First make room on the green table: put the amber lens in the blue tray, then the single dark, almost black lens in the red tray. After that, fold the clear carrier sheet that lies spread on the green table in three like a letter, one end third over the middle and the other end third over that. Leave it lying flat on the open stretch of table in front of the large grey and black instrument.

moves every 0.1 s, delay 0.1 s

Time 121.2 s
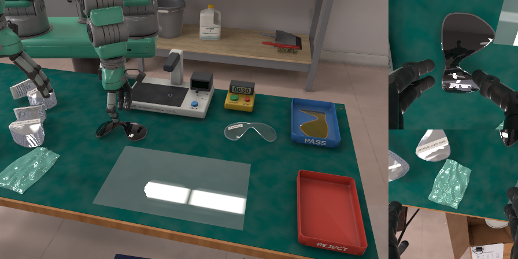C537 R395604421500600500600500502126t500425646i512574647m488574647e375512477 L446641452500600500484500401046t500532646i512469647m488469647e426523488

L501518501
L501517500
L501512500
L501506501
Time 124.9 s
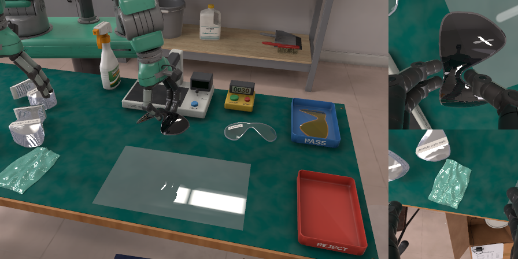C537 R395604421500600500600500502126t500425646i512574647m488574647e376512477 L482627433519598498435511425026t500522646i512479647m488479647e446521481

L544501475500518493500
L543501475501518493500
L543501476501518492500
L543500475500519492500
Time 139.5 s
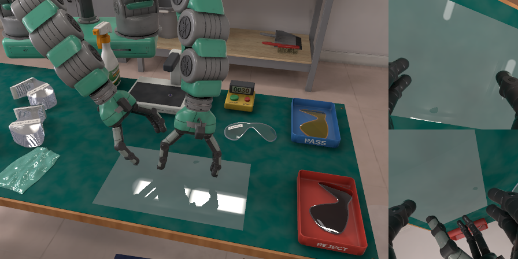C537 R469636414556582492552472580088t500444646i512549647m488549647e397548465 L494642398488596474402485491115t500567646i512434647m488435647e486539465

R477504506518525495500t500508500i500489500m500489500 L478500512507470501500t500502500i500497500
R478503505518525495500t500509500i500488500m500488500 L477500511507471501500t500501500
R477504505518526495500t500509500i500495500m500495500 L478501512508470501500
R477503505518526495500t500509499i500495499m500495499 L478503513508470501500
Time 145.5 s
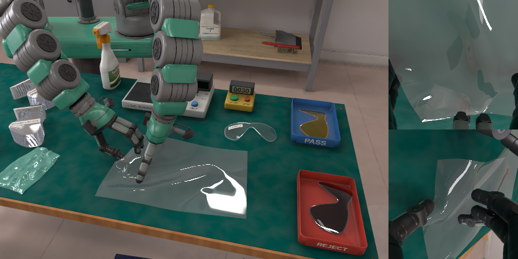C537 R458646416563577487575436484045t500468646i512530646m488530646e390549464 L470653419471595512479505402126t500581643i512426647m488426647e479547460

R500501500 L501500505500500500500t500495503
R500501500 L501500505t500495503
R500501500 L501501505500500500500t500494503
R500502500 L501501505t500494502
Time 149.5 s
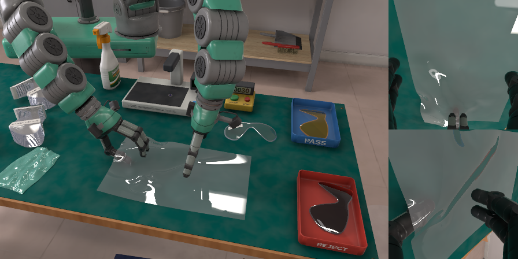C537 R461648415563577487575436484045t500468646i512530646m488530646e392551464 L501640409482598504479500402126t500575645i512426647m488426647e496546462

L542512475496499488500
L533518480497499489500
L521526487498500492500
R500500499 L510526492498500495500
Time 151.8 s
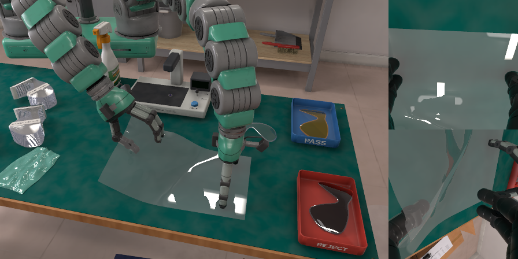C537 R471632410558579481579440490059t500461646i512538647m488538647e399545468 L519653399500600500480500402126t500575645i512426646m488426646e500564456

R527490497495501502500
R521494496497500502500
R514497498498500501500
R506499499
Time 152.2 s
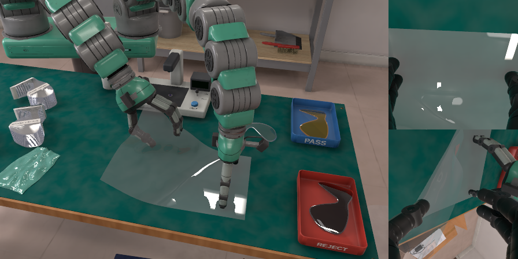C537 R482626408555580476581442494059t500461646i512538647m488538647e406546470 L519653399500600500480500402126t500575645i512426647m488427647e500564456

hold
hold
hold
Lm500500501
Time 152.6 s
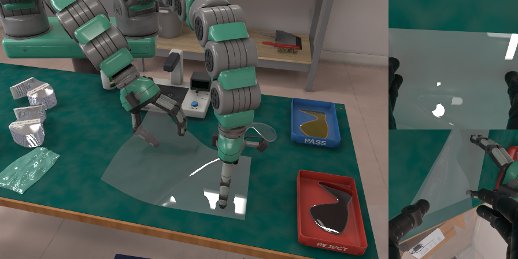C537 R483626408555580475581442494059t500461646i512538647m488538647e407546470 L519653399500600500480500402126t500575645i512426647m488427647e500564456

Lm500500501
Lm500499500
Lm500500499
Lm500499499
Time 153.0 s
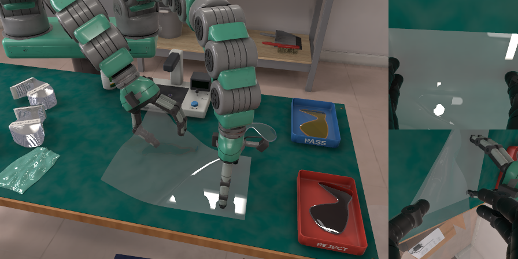C537 R483626408555580475581442494059t500461646i512538647m488538647e407546470 L519653399500600500480500402126t500575645i512426647m488427648e500564456

hold
Lt500499500
hold
hold
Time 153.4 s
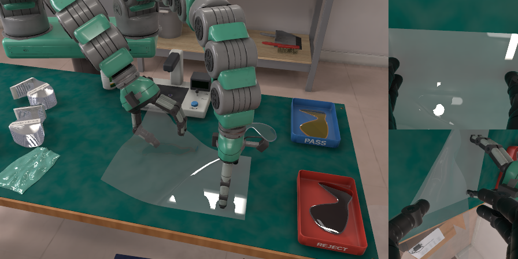C537 R483626408555580475581442494059t500461646i512538647m488538647e407546470 L519653399500600500480500402126t500575645i512426647m488426647e500564456

hold
R495502501501500499500t500505500i500495500m500495500
R488505502502500498500 Li500501500
R477511503503500497500t500505500i500495500m500495500 L499496501500501501500
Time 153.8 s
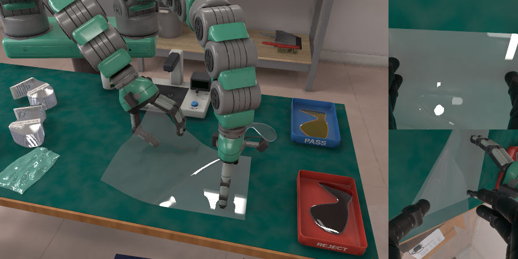C537 R482626408556579475581441494056t500463646i512536647m488536647e407546470 L519653399500600500480500402126t500575645i512426647m488426647e500564456

R470518504505499496500t500501500i500499500m500499500 L498490502500501502500m500499499
R469523504506499495500t500507498i500495499m500495499 L494479503501501504500
R471527504507499496500t500502500i500498500m500498500 L488473505502502506500i500499500
R476526503506500497500t500505499i500496499m500496499 L476478507503501511500t500501500m500500501e504493503
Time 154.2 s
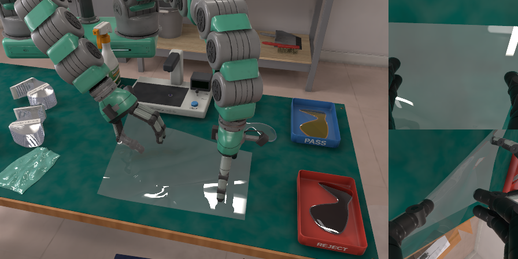C537 R470634410561577481577437490046t500469645i512532646m488532646e399546468 L518647400496600501478500402126t500575645i512427647m488426646e501561457

R480526502505500499500t500499500i500500501m500500501 L463488509505501515500m500500501e504501500
R486523502504500500500t500499500 L457495509506500516500e500503496
R490516501503500500500 L454499509506500517500m500501500e495502493
R495508500502500500500 L454500509506500518500
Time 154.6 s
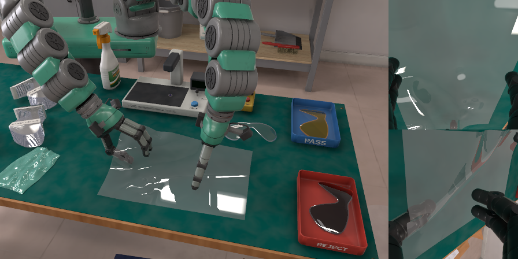C537 R463644411563577486575436486045t500469645i512531647m488531647e393551463 L502642404477597507477502403126t500576645i512426647m488425647e501558457

R498503500 L455501509506500517500
R500500500 L461507508506500515500
L467514506505500514500
L477519504503499511500
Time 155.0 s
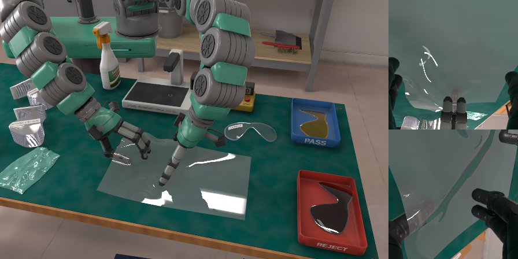C537 R462645411563577487575436485045t500469645i512531647m488531647e392553462 L484644407456589514477504403126t500576645i512426647m488426647e500561455

L485521503502500507500
L493517501
L498513500
L500506500
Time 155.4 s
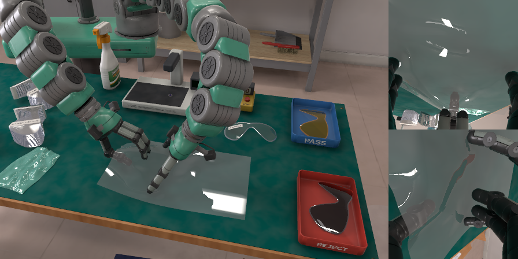C537 R462645411563577487575436485045t500469645i512531647m488531647e392553462 L479652408448584516477504403126t500576645i512426647m488426647e500569453

hold
Lt500499500
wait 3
R500496500500500499500 L500501500t500499501
R500492500 L500502500i500501499
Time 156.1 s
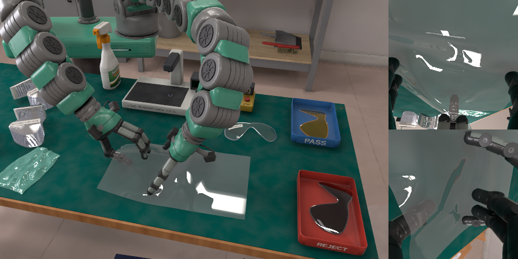C537 R462645411563577487575436485045t500469645i512531647m488531647e392553462 L479652408448584516477504403126t500575645i512426647m488426647e500570453

R501487500499500496500
R503484499499500493500
R507483499498500491500
R509483498498500490500
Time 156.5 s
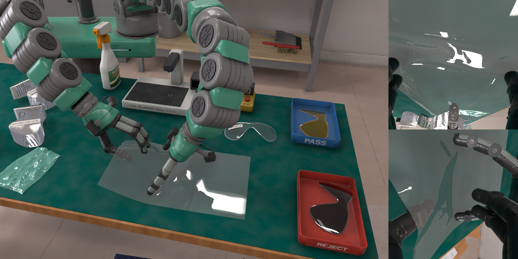C537 R463640411567573486571432486045t500469645i512531647m488531647e390550462 L479653408448584516477504403126t500575646i512426646m488426647e500570453

R510485499498500490500 Li500501501
R511486498497500490500
R514488498496499491500
R514490498495499491500 Li500501501
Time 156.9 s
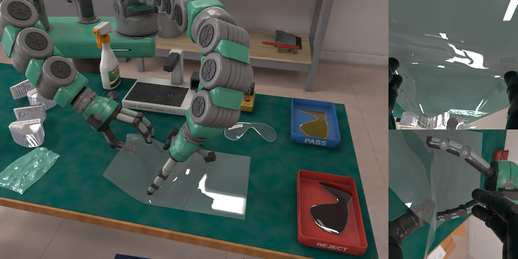C537 R467633410577562484561422488046t500468645i512531647m488531647e387550462 L479653408448584515477504403126t500575646i512426646m488426647e500570453

R513492498495500492500
R512494498496500493500 Lt500501500
R511496498497500497500
R510498499497500499500
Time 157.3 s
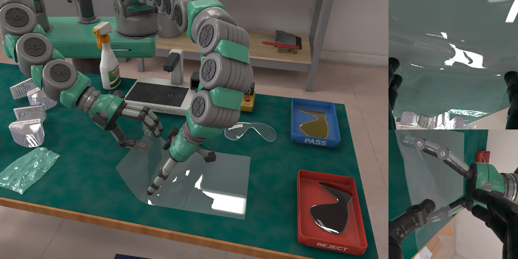C537 R473629409583552481552415494046t500468645i512531647m488531647e387553462 L479652408448584516477504403126t500575646i512426647m488426647e500570453

Lt500500499
R502501500
hold
R500500500
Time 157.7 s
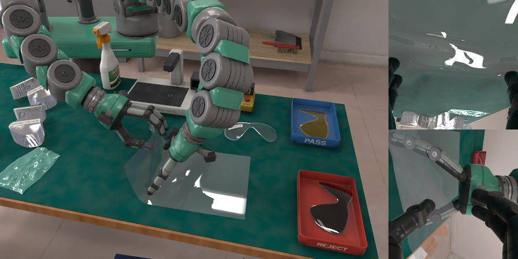C537 R476629409584550480551414496046t500468645i512531647m488531647e389553463 L479653408448584516476504403126t500575645i512426647m488426647e500570453

Li500500501
hold
hold
L500502500500499501500
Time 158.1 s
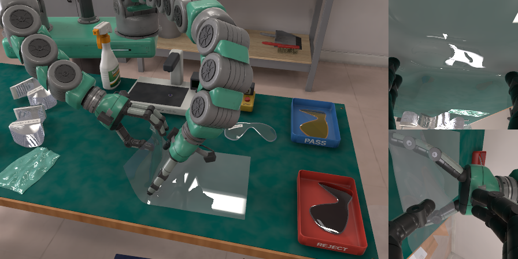C537 R476629409584550480551414496046t500468645i512531647m488531647e389553463 L479652408448584516476504403126t500575645i512426647m488426647e500570453

hold
Li500500499
hold
Lt500499501
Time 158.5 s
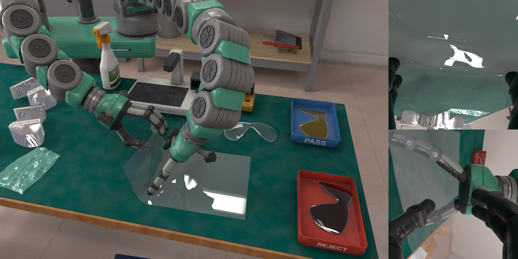C537 R476629409584550480551414496046t500468645i512531647m488531647e389553463 L479653408448584516477504403126t500576645i512426647m488426647e501571453

hold
hold
hold
hold
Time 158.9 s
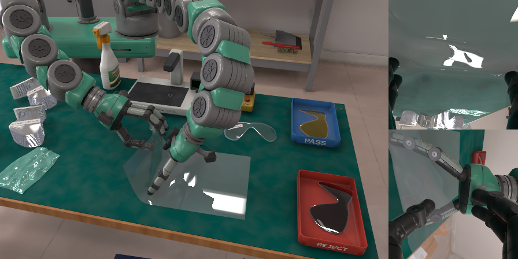C537 R476629409584550480551414496046t500468645i512531647m488531647e389553463 L479653408448584516477504403126t500575646i512426646m488426647e501570453

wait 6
R498500500 L497500501
R495500501 L494499502
R488500502 L487499503i500501501
R482500504 L481500504
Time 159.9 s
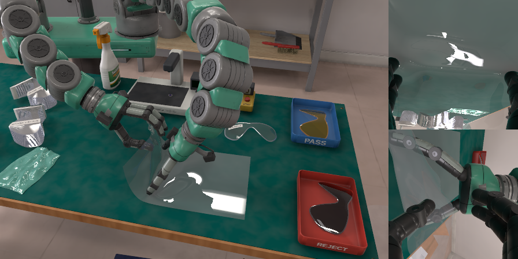C537 R475629409584550480551414496046t500468645i512531647m488531647e388553463 L478652408448584515477504403126t500575646i512426646m488426647e500569453

R476499505 L474500505
R471499506 L469501506i500501500
R467500507 L465501508
R465500508 L465499508i500501500
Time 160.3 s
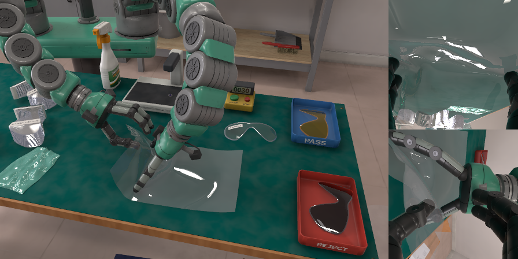C537 R465629411584550479550414496046t500468645i512531647m488531647e380550463 L468652410447584516477504403126t500575646i512426647m488426646e493564453

R465500507501499501500 L463501508
R465501508 L464501507
R466500507 L466500507
R468499506 L467500507
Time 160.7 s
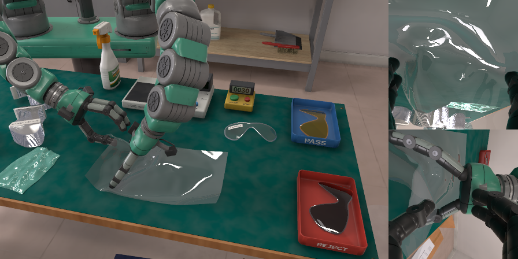C537 R450629414584551480551414496046t500468645i512531647m488531647e366548463 L454652413448584515478504403126t500575645i512426646m488426646e483557454

R473500505 L473501506
R477501505 L478500504
R485501504 L485500503
R491500502 L491500502
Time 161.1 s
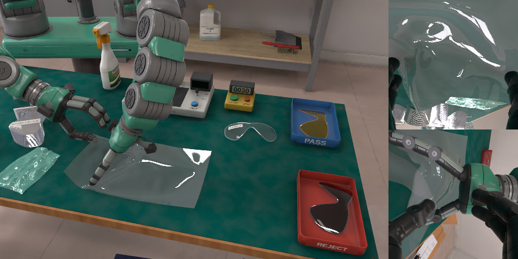C537 R439629416584551480551414496046t500468645i512531647m488531647e355546464 L442652415448584515477504403126t500575646i512426647m488426646e474554454

L496500501
R499500499
hold
R500500500
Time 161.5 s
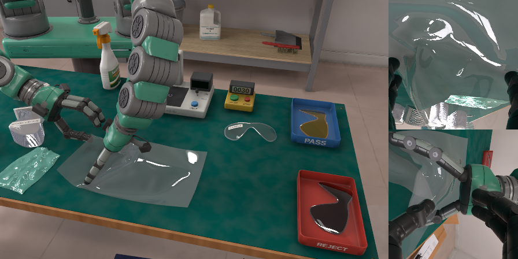C537 R436629417584551480551414496046t500468645i512531647m488531647e354546464 L439652416448584516477504403126t500575646i512426647m488426646e472554454

hold
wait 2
R499505499504500500500
R499511498507500502500
R498517499506500506500
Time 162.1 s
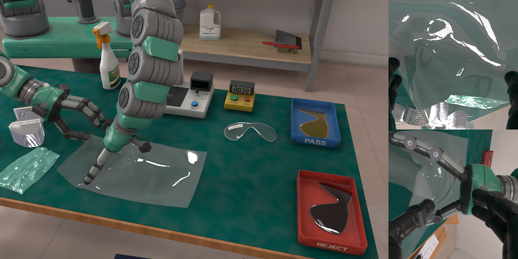C537 R436630416584551481551414494046t500468645i512531647m488531647e354546463 L439652416448584516477504403126t500575646i512426647m488426646e472554454

R498520502504500510500
R497521503503501512500 L500497500
R496520503503501513500 L500494500
R496517503503500513500 L503490499
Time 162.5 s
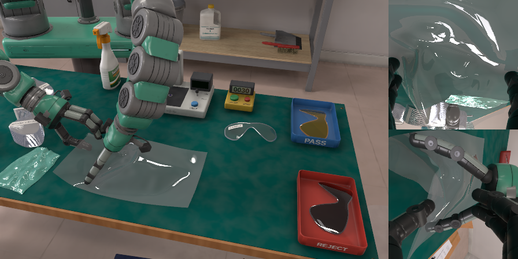C537 R435638417577562485561422488046t500468645i512531647m488531647e361546462 L439652416448584516477504403126t500575646i512426647m488426646e472553454

R496514502502500512500 L507488499
R497509501502500510500 L513488497
R497505500501501507500 L518490496
L519495495
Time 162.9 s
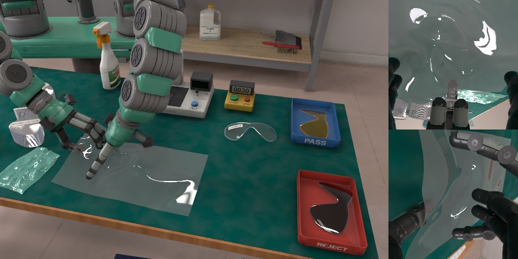C537 R433644418565575488573433485046t500468645i512531647m488531647e369544463 L442647415448584516477504403126t500575646i512426647m488426646e474551455

R500500500500500501500 L516499496
R500500500 L510501498
hold
L500501500
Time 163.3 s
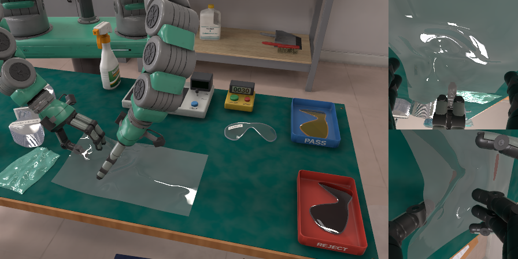C537 R433645418563577488575436485046t500468645i512531647m488531647e371543463 L449646414448584516477504403126t500575646i512426647m488426646e479552455

hold
hold
hold
R500500498500503500500 L501503497500503500500
R500501496500505500500 L502507493501505500500e505517493
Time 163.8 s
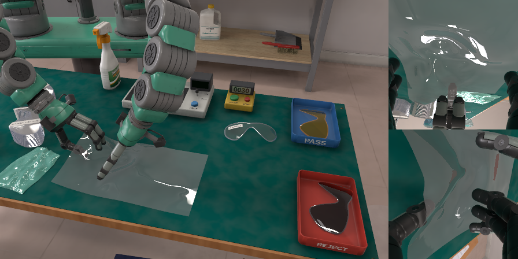C537 R433645418563577487575436485046t500468645i512531647m488531647e371543463 L449646414448584516477504403126t500575646i512426647m488426646e479552454

R501501496500504500500 L502511494501504500500e505519494
R501501497 L500512496500502500500e503514496
R500500498 L499511499
R500499498 L500509500
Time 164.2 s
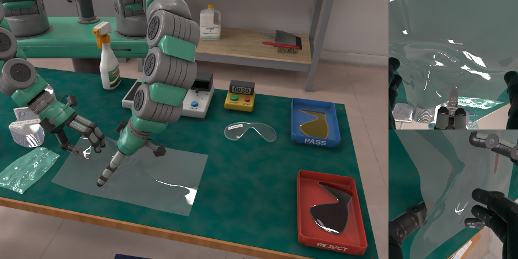C537 R433645416562577484574436481046t500468645i512531647m488531647e371543464 L449651412449584520472505404126t500575646i512426647m488426646e480559452

R500496498500500499500 L500505500
R500492499499500498500 L500502500
R502487500499500495500 Li500499500
R505483499498500493500 Lt500501500
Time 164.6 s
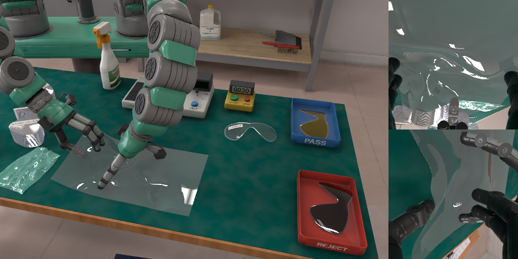C537 R433643415564575484573434482046t500468645i512531647m488531647e370543464 L449652412449584519472505404126t500575646i512426647m488426646e480560452

R508482498498500490500e488498501
R511482498497500489500
R512483497496500489500 Lt500501499
R514485496495500489500 Li500501500
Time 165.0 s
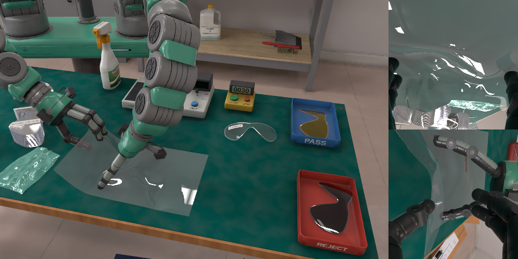C537 R437634415574565481563424484046t500468645i512531647m488531647e366541464 L449652412449584519472505404126t500575646i512425647m488426646e480560452

R515489497494500490500
R515493498494499491500
R513495498495499494500
R510497498497500497500
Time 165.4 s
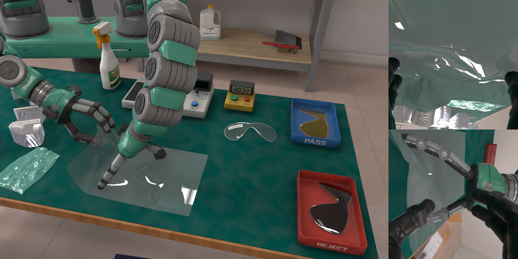C537 R444630413582553477552415491046t500468645i512531647m488531647e362545464 L449652412449584519472505404126t500575645i512426647m488426646e480560452

R506499499
hold
hold
hold
Li500499500
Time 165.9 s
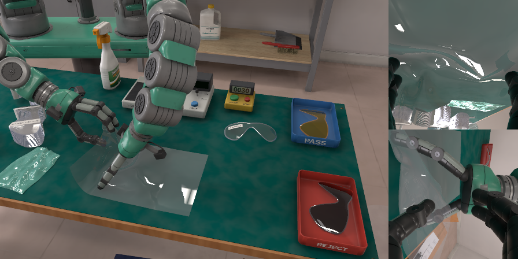C537 R446629413583551476551414493046t500468645i512531647m488531647e363547464 L449652412449584519472505404126t500575645i512425647m488426646e480560452

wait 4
Li500501500
hold
L502496499
R501501499 L505489498t500500501
R503503499499500500500 L515483496499500498500
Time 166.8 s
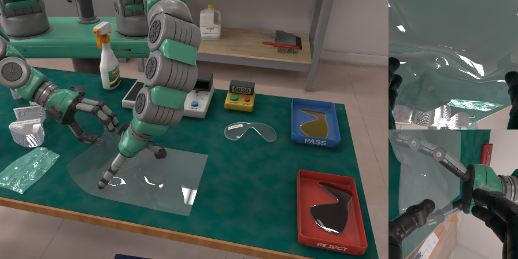C537 R446629413583551476551414493046t500468645i512531647m488531647e363547464 L450651412449584519472505404126t500576645i512426647m488426646e481560452

R505504499499500501500 L527480493499500496500t500499500
R505504499 L537484490498500494500
R504503499499500501500 L544491488496500491500
R504502499 L546500488496500489500
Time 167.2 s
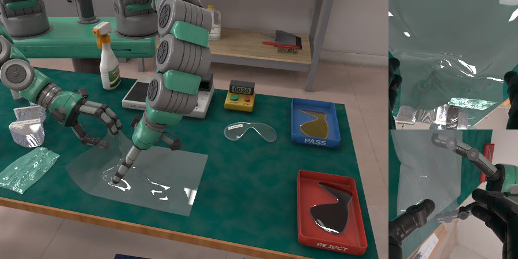C537 R447631412582552476552415493046t500468645i512531647m488531647e365548464 L462644408455587517472504404126t500575646i512426647m488426646e485556453

L545506488496501489500
R503500500500500501500 L536513491496501490500
R503500499 L525517494497500492500
R504500499499500501500 L514516496498500494500e503509501
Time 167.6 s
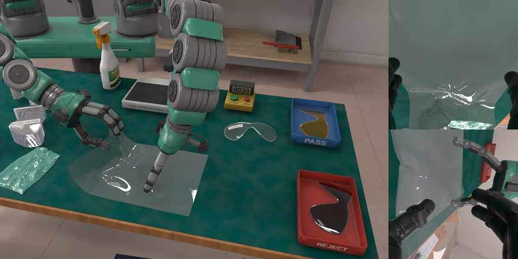C537 R449631412582552475553415494046t500468645i512531647m488531647e366548464 L479648404468594513472503404126t500575645i512426647m488426646e490558453

R505500499 L506515498e503509501
R510500499498500502500 L501509499e501504500
R515500497498501504500
R519502496497501505500
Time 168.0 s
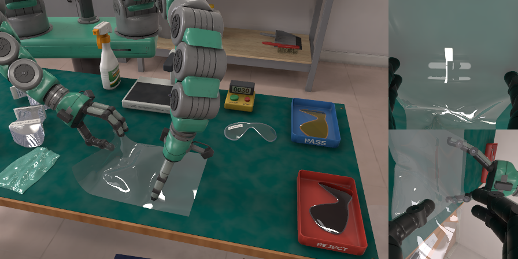C537 R452632412580554474555416496046t500468645i512531647m488531647e369548464 L482653404471595511472503404126t500575645i512426647m488426646e490562453

R519504495497501505500 L500501500t500501500
R517506496498501506500
R514506497499502507500
R509504499 Lt500501500
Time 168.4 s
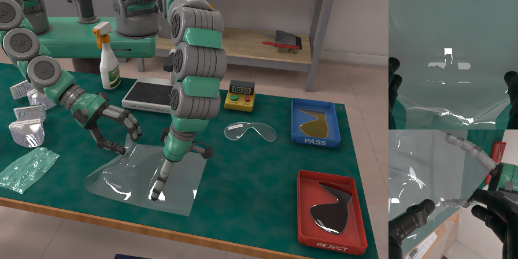C537 R459634410575559472561421498046t500468645i512531647m488531647e379548465 L482653403471595511472503404126t500575646i512426647m488426646e490562453

hold
hold
hold
hold
hold
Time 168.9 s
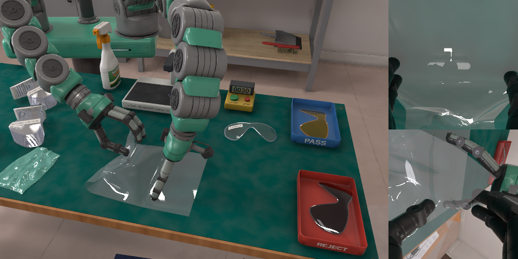C537 R461634410574561471563422497046t500468645i512531647m488531647e383547466 L482653403471595511472503404126t500574646i512426647m488426646e491561453

R507504500500500504500 Lt500502499
R514509500500501508500
R518513502500502510500
R518516503499502510500
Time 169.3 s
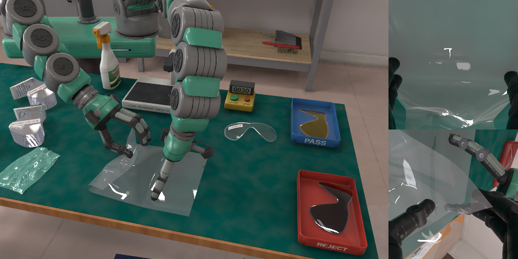C537 R464637410569566470569427497046t500468645i512531647m488531647e388547467 L482653403471595511472503404126t500575646i512426647m488426646e490561453

R517518505498502510500
R515518505497502509500
R511516504498502508500t500500501
R508514504500502506500 Lt500502499
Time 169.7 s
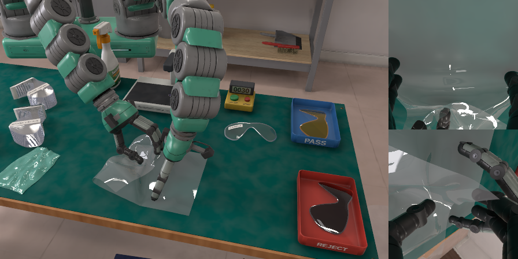C537 R471644412558574467578437497045t500469645i512531647m488531647e402549472 L482653403471595511472503404126t500575646i512426647m488426646e490561453

R505510503
R503507503t500498501
R502504501t500497501 Lt500502500
hold
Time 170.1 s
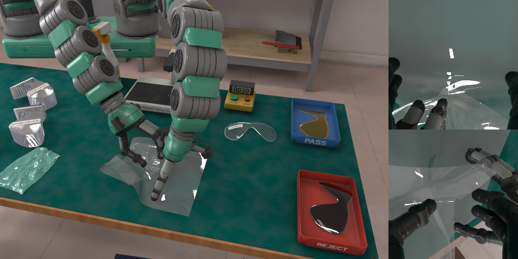C537 R472648413554577466580441495044t500471646i512531647m488531647e406551474 L482653403471595511472503404126t500576645i512426647m488426646e490562453

Rt500496500 Lt500501500i500499500
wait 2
Li500501500
Rt500497500 Li500501500
hold
Rt500497501
R499497499t500491501i500505500m500505500 Lt500501499
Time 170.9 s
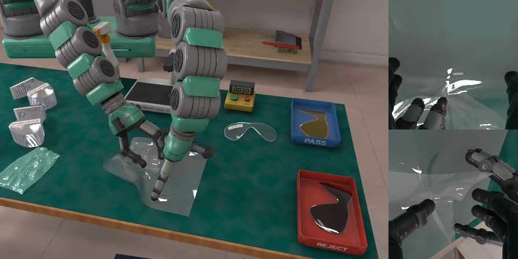C537 R472648413555577466580441495045t500469645i512531647m488531647e406552474 L482653403471595511472502404126t500575646i512426646m488426646e491561453

R496491497500500498500t500483500i500510499m500510499
R491482495501499496500t500476499i500515500m500515500
R485475494502498494500t500473497i500518499m500518499 Lt500501499
R479470494503499493500t500472496i500519500m500519500
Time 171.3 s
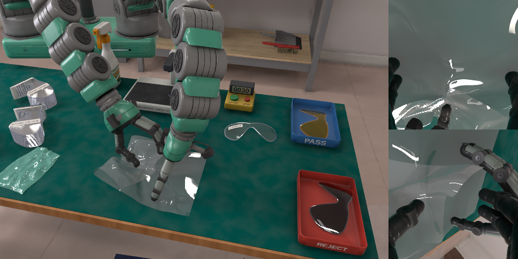C537 R470643411558575467578438496074t500451645i512542647m488542647e404549473 L482653403471595511472503404126t500576645i512426646m488426646e490562453

R477467496503499493500t500475496i500519500m500519500
R477466498504499496500t500488500i500518500m500518500
R477465499505499500500t500496503i500514500m500514500
R478469500503496504500t500502504i500512499m500512499
